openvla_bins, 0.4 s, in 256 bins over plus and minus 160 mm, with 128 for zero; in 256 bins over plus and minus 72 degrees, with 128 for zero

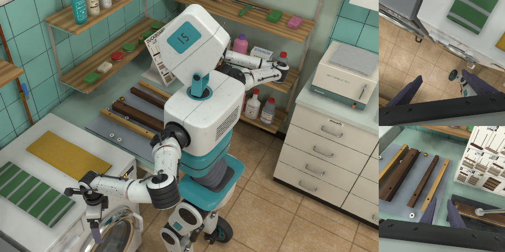R 10 -242 2084, -53 44 72, 38 -64 67, 34. L -338 370 1458, -5 71 70, -9 -70 71, 128. Base. Camera 2254, 5 -71 -71

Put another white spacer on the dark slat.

64 138 129 129 124 127 67 128 128 128 128 128 128 255 128 128 128
